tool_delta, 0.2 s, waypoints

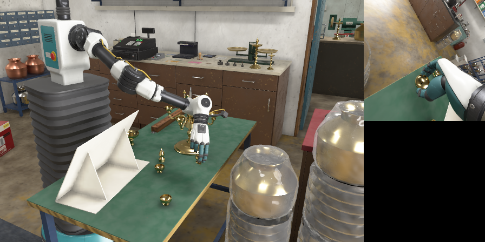R 76 618 1153, -13 99 -1, 3 0 -100, 38, tips 15 19 124, 24 72 125, 6 73 125, -11 42 56, -22 42 51. Base. Camera 740, 0 37 93, 100 1 0

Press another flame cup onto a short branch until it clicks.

R511469477508485475485t501520496i499490498m500490497r500500500l501499501 B500500500
